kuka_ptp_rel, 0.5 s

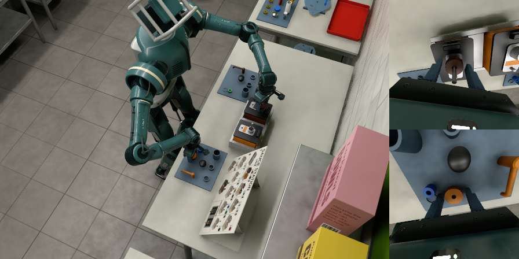R joints 56 69 -97 125 -124 67 64, 290 -273 24, 0 0 -100, 1 -100 0, 52. L joints 78 18 -84 75 -101 89 33, 527 69 161, 0 0 -100, -40 -92 0, 54. Torso joints 462. Base. Camera 664 -1018 1679, -22 46 -86, 91 41 -2

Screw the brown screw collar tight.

L: GRIP(48.5)
